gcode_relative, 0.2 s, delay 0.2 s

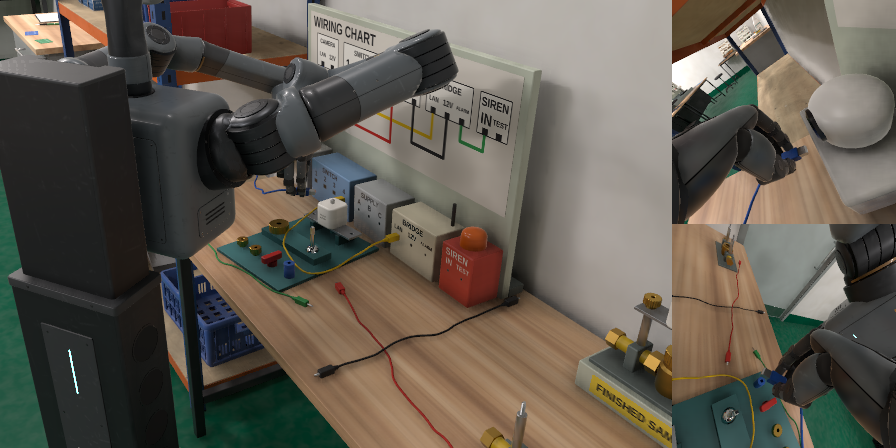R 328 -158 189, 0 -1 -100, -98 -20 0, 10, tips 16 32 124, 25 58 125, 6 59 124, -14 43 56. L 688 95 76, 9 0 -100, -48 -87 -4, 10, tips 17 -32 124, 24 -58 125, 6 -59 124, -14 -43 56. Base. Camera -812 -733 747, 82 36 -45, 40 -91 2

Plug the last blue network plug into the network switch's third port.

T1 G91 G1 X0.0 Y0.0 Z0.0 A0.0 B0.0 C0.0 S0.0
T2 G91 G1 X0.2 Y0.1 Z0.5 A0.0 B0.0 C0.0 S0.0
